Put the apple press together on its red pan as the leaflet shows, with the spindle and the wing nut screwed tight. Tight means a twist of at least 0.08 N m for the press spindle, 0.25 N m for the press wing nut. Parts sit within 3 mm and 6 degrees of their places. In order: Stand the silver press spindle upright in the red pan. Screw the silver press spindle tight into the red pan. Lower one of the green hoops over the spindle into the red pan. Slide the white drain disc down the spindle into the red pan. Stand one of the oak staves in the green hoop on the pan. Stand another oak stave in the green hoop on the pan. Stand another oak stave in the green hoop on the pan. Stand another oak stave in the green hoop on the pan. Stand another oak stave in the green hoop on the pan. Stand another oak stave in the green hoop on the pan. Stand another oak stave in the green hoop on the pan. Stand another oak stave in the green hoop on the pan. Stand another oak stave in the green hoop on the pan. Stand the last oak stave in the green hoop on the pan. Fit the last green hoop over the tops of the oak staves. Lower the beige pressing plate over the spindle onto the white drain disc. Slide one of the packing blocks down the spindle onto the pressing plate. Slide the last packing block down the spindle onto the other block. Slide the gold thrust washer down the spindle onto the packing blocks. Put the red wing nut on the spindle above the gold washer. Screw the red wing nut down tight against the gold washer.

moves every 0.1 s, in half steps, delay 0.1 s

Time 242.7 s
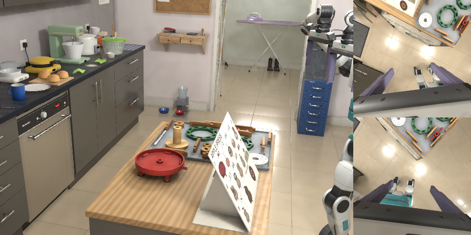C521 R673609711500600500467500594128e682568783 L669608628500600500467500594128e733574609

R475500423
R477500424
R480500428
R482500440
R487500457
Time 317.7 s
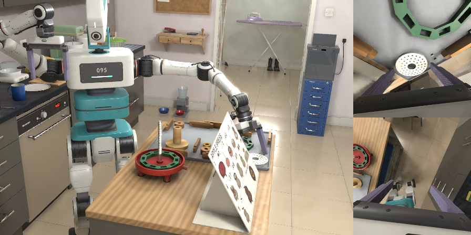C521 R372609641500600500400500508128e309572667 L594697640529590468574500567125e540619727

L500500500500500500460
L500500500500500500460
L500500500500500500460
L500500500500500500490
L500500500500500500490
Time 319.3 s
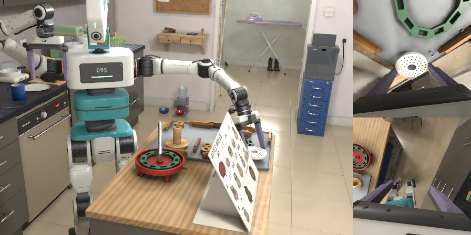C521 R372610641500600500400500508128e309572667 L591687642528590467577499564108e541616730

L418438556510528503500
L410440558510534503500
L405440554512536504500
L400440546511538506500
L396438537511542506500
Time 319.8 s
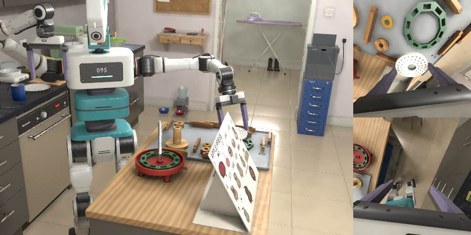C521 R372609641500600500400500508128e309572667 L568670656518593468592496540108e542614750

L394438525509544505500
L393438509509546505500e498482495
L392440490508550506500e499470472
L392440474505552507500e498466453
L392444460503552506500e494460443
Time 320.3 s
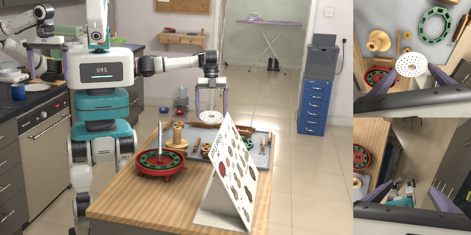C521 R372609641500600500400500508128e309572667 L540654658501596470600498498108e542611751

L395448450501552507500
L400452442497550505500
L403458432494550506500
L405464427494550506500
L408470421492548507500e468470417
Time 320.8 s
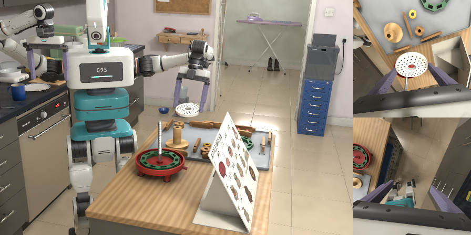C521 R372609641500600500400500508128e309572667 L512640642482595474587503451108e539601733

L410476418489546508500
L416480416487544507500
L421486419487542507500
L432494427488536505500
L458514452491522504500
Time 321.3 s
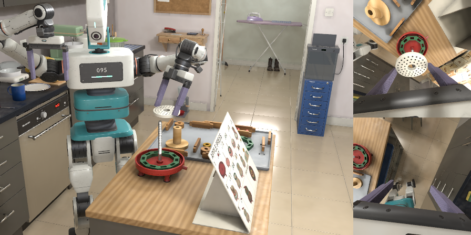C521 R372609641500600500400500508128e309572667 L489635620466591477559502419108e528596708

L482526479495510502500
L496520495
hold
hold
hold
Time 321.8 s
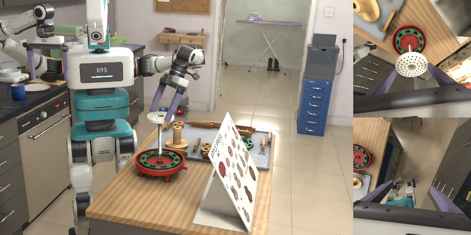C521 R372609641500600500400500508128e309572667 L485639616463590477553500415108e525598702

hold
L499516502
L497534501
L499552502
L502562501499500502500
L500572500e512526507
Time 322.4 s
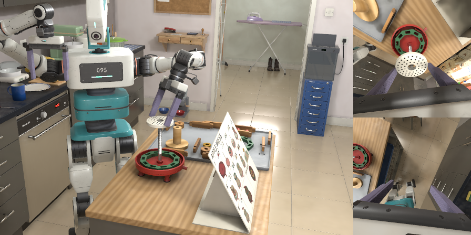C521 R372609641500600500400500508128e309572667 L485646616463590477553500415108e526601703

L500578500e511528506
L500580500e508530502
L500580500e506530501
L500580500
L501578503
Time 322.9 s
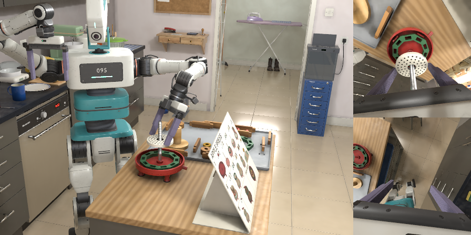C521 R372609641500600500400500508128e309572667 L485669616462590477553500415108e529611704

L502566501
L500550500
L500526500
L500508500
hold
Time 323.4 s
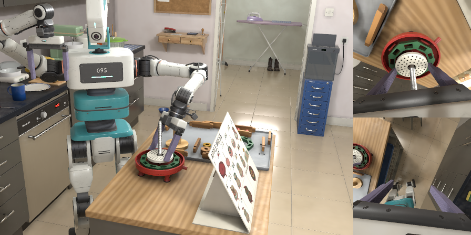C521 R372609641500600500400500508128e309572667 L485683616462590476553500415108e530616704

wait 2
L500500500
L500506500
L500510500
L500512500
L500510500
L500510500
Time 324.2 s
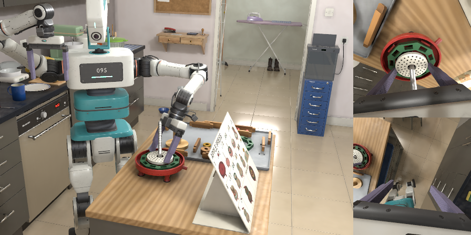C521 R372609641500600500400500508128e309572667 L485685616462590476553500415108e529616704

L500508500
hold
hold
L500500500500500500500
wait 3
L500500500500500500514
L500500500500500500505
hold
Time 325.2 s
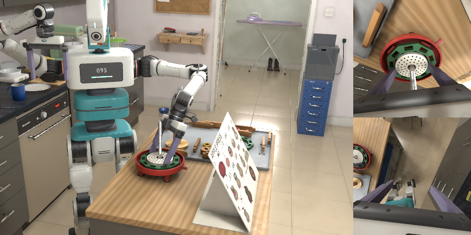C521 R372609641500600500400500508128e309572667 L485686616462590477553500415108e529617704

hold
L502494501
L505478503501500498500
L514460512501498498500
L534454530499494497500
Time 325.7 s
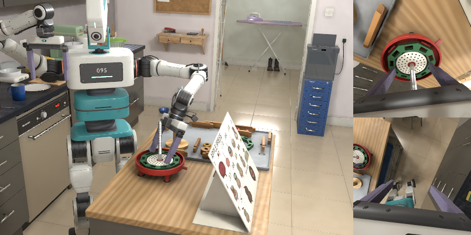C521 R372610641500600500400500508128e309572667 L486684616463590477553500415113e530616704

L557462551497492496500
L577480568498490495500
L586496576499486493500
L590504578498486492500
L592506579498486492500
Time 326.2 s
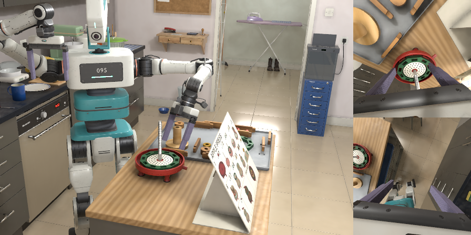C521 R372609641500600500400500508128e309572667 L502676631469591472560496420113e538613723

L594506578498486492500
L596506574498484492460
L598506571497484494460
L599508569497486494460
L600508567497486494500
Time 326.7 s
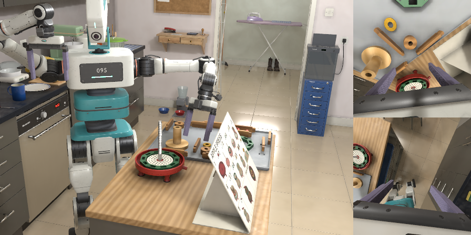C521 R372609641500600500400500508128e309572667 L528677652480591465571488430113e542617751

L600508567495484493460
L601508566495484493460
L603508566495486493460
Re500500500 L604508565495486493460e484516551
L602508564494484494500
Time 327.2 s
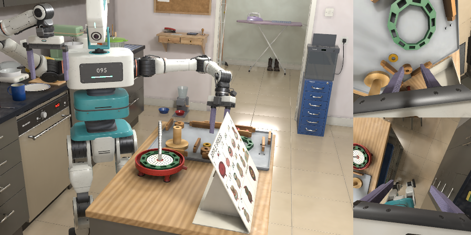C521 R372609641500600500400500508128e309572667 L555679670491590458578480441046e539620770

L603508562494484494500
L604512565494484494500
L603510562492486494500
L605510563492486494500e492508514
L605512563492484494500e497512505
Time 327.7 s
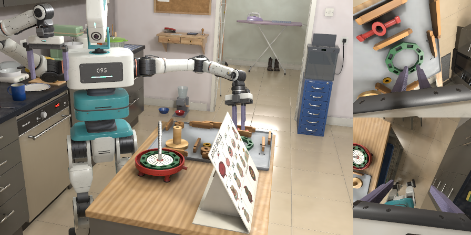C521 R372609641500600500400500508128e309573667 L583682688502587452585473454028e535623780

L604512560492484494500
L604512560492486494500
L602510559491486495500
L595512556493486496500
L580510545493488496500
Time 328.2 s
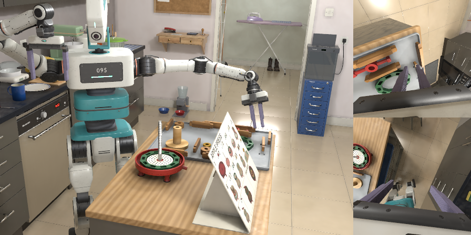C521 R372609641500600500400500508128e309572667 L614685707513582445589466470028e537623774

L560508532496492495500
L541504522497494496500
L519502510
hold
L503500499
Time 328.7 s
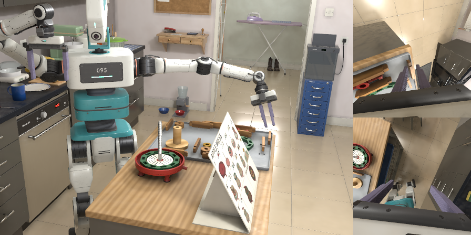C521 R372609641500600500400500508128e309572667 L625687714518580443590463476028e540621767

hold
hold
L501518498
L502536496500498500500
L502544496
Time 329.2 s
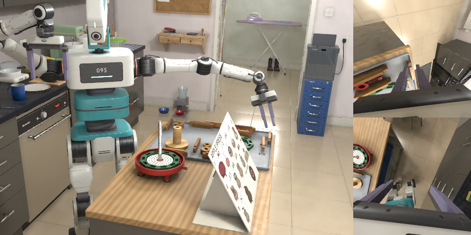C521 R372609641500600500400500508128e309572667 L625688713518580443590463476028e540621765

L501540498500500500472
L500522500
L500508500
hold
hold
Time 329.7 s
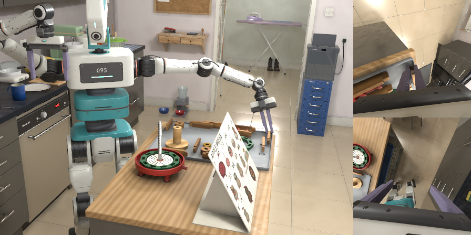C521 R372609641500600500400500508128e309572667 L625696713518580443590463476011e541622761

hold
L502500501
hold
hold
L501480498
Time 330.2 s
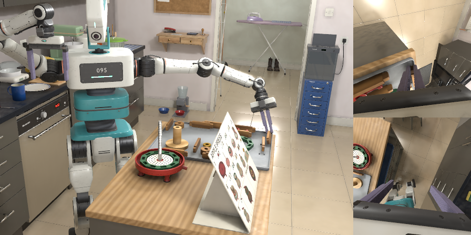C521 R372609641500600500400500508128e309572667 L625696713518580443590463476011e541622761

L498456495500500500500
L486440475502506501500
L471438453505512503500
L456444426506518506500
L444452411508522506500
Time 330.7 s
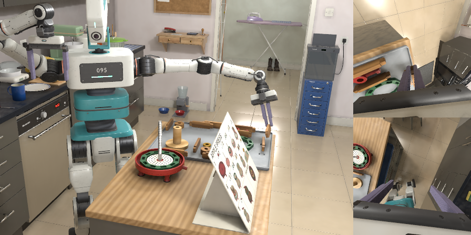C521 R372609641500600500400500508128e309572667 L621683706514582445589465470011e540621765

L435458406511524506500
L432462407511524506500
L427464408512526504500
L423464411512526502500
L420466416515526501500
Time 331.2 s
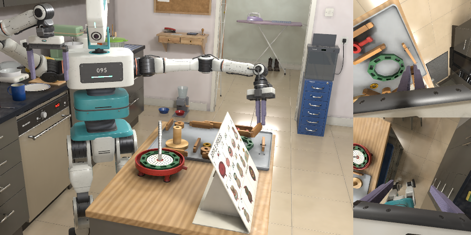C521 R372609641500600500400500508128e309572667 L603672680498588452580473447011e542616755

L417468422516526500500
L414470424517528498500
L409470428520528497500
L406470434521528495500
L403472439521528491500
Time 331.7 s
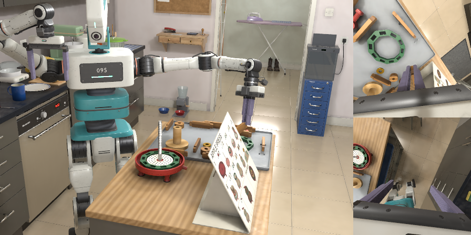C521 R372609641500600500400500508128e309572667 L580664659490595470564483425011e542610740

L400476446521530486500
L399478451522530485500
L398478457524530481500
L396480460525530475500
L398482466521532468500e465460438
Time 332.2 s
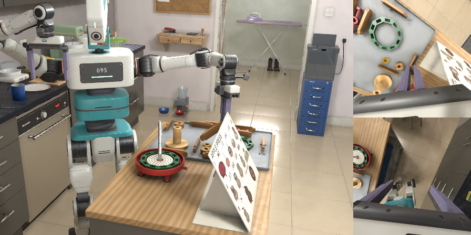C521 R372609641500600500400500508128e309572667 L553657645500600493538493408011e537603724

L400484471521532466500
L406484477516530461500
L411486480514530457500
L416490482509530457500
L420490484505530457500
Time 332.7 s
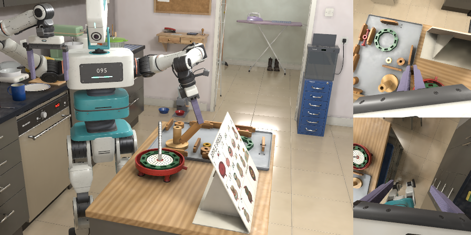C521 R372609641500600500400500508128e309573667 L527653638537593504509501400011e526593708

L424490484500530457500
L426490485497530455500
L425492487494530456500
L424490489490532459500e433472460
L428494491487532461500e429468464
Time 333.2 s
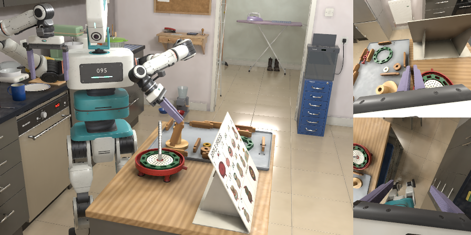C521 R372609641500600500400500508128e309573667 L506650634571569487480502402011e512586695

L433498494487528466500e432480466
L454516496491520479500e450500471
L479528498496510491500e475512480
L494522499e492512489
hold
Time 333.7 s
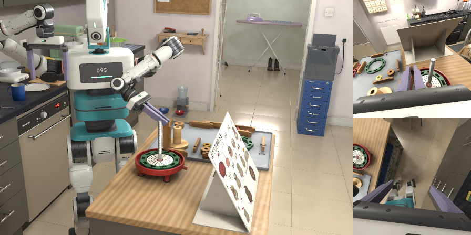C521 R372610641500600500400500508128e309572667 L494653632580550467462500407011e498583687

hold
hold
L500500500501500498500
hold
hold
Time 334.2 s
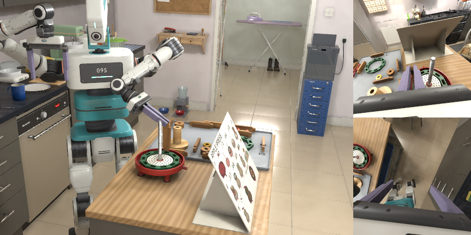C521 R372609641500600500400500508128e309572667 L494654632580550468462500407011e497584686

L502502501
L501506503500502500500
L501510503498502499500
L501512503
L499512502
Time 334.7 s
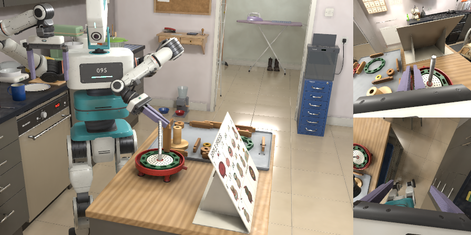C521 R372609641500600500400500508128e309572667 L494655632580550467462500408011e497584686

L500510500
L500512500
L500512500
L500510500
L500510500
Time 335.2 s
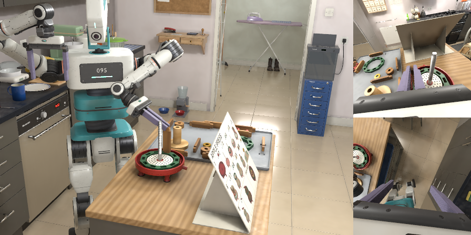C521 R372609641500600500400500508128e309572667 L494658633580550466462500408011e497586685

L499512502
hold
L500508500
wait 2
L501500498500500500500
hold
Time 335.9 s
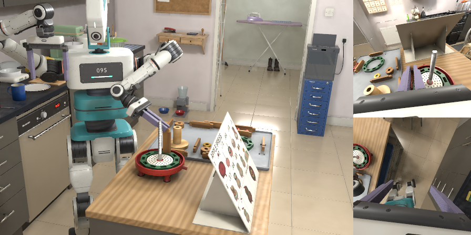C521 R372609641500600500400500508128e309572667 L494659633581549466462500408011e496587684

hold
hold
L500502500500500500514
L500502500500500500507
hold
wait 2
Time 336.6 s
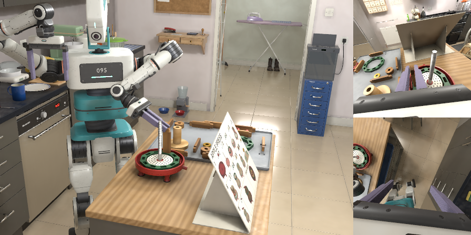C521 R372609641500600500400500508128e309573667 L494660633581549467462500408018e496587684

hold
L500496500
L496482503502500501500
L493466505503500504500
L505462507504492514500
L525466509509482525500
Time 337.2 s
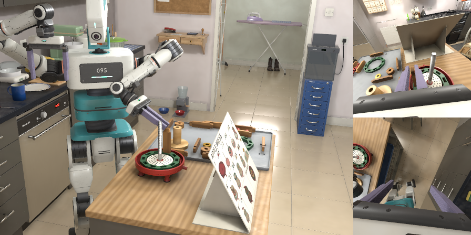C521 R372609641500600500400500508128e309572667 L493656633580550467462500408018e497585685

L541484508513474534500
L550502509514470542500
L553512508512468545500
L552512510510468544507
L553512510506468544500
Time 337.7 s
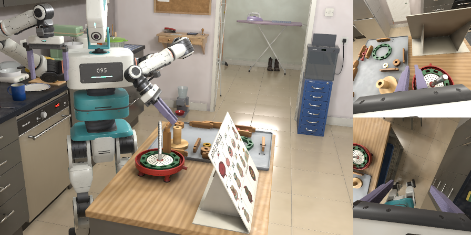C521 R372609641500600500400500508128e309573667 L503653635563577491485501401018e511585695

L556510510503468545500
L560512512499468545500
L562512511495468543500
L569514512493466542500
L577516514490466540500
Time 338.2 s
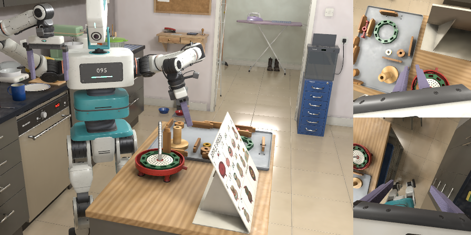C521 R372609641500600500400500508128e309573667 L519656638526596506515502401025e525593706

L585518519485464537500
L594520523484462534500
L601520527481460531500
L603524532480460525500e532530567
L604526538479462518500e528528567
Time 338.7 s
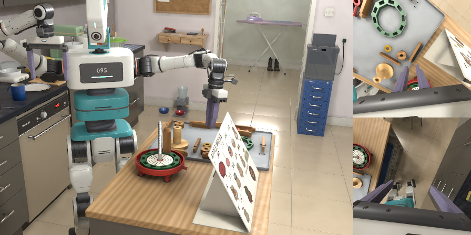C521 R372609641500600500400500508128e309573667 L543661644490599495548500412025e536603721

L606528543479464514500e522530569
L603530549481466510500
L601530552482468508500
L600532558484468505500
L597534564483468502500
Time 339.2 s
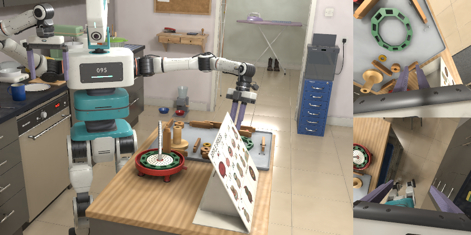C521 R372609641500600500400500508128e309572667 L571669657482594471574494433025e542611738

L594536566484470500500
L591536572486470497500
L589538575487472495500
L585538578488472496500
L577538577489474494500
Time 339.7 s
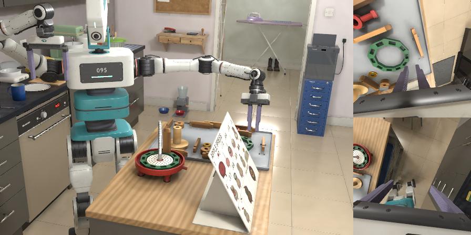C521 R372609641500600500400500508128e309572667 L597678676493589454590486458025e542617753

L568534573490478493500
L553526558494482494500
L536518540496486498500
L518510521
L507504508499498497500
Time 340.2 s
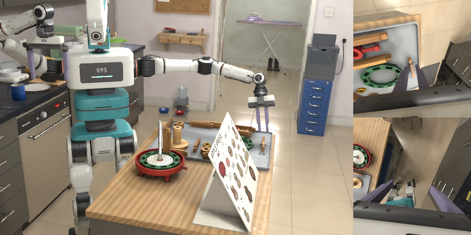C521 R372609641500600500400500508128e309572667 L613686693505585448595480477025e541620760

hold
L501500498500500500500
hold
hold
hold
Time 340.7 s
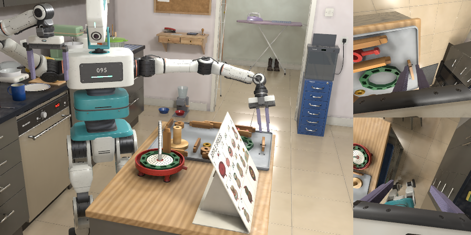C521 R372609641500600500400500508128e309572667 L614687694506585447595479478025e541620761

L496518498
L495534497
L496542498
L500538500500500500475
L502522501
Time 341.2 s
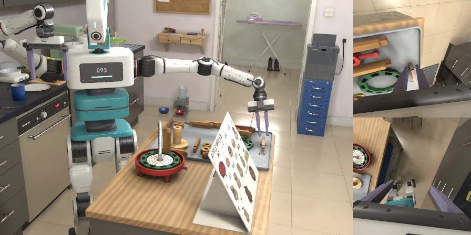C521 R372609641500600500400500508128e309572667 L613693694506585447595479478025e541621760

hold
hold
hold
hold
hold
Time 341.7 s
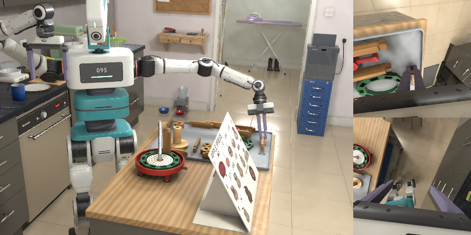C521 R372609641500600500400500508128e309572667 L613696694506585447595479478011e542621759

hold
L499476497
L497450496
L485426494499506497500
L473410488498514492500
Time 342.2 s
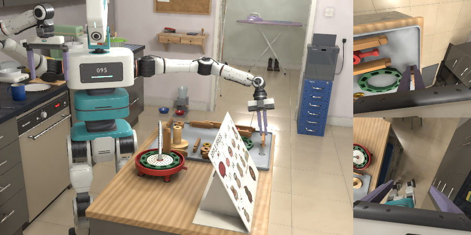C521 R372609641500600500400500508128e309572667 L612689693507585447595479478011e541620761

L459396480498522487500
L447390476496526486500e490506536
Re500504500 L438390471495530484500e493512526
L434394467496532482500
L430396462494534481500
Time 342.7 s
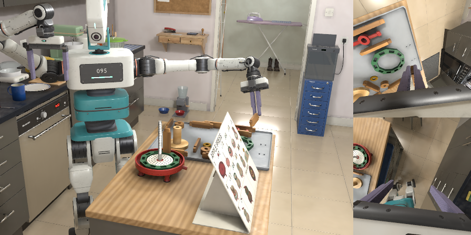C521 R372609641500600500400500508128e309573667 L599660687506582444584465458011e539621771

L426402460495536479500
L422404458494540477500
L417408456493542476500
L412416453492542473500
L407422450491542470500
